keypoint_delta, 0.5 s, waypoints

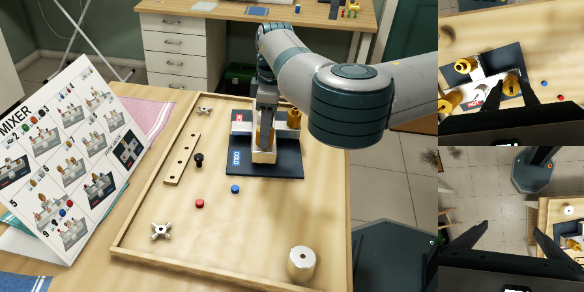R 380 423 1232, 0 100 0, -42 0 -91, 128. L 117 590 772, 0 100 0, -23 -1 -97, 44. Base. Camera 687, 0 63 78, 100 0 0

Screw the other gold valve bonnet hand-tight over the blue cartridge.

R500500500499500500499500500 L498500502459501557541501443 B500500500
